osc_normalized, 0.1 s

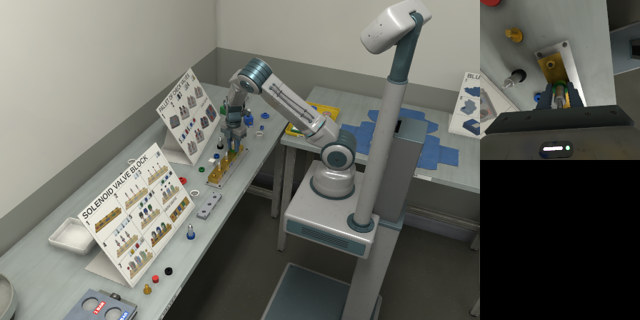R 544 -168 53, 0 0 -100, -97 23 0, 29. Base. Camera -126 1231 1148, 33 -73 -60, -91 -42 1

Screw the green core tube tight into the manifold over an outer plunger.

[-0.003, 0.001, -0.001, -0.005, -0.004, -0.357, 0.70, 0.000, 0.000, 0.000]
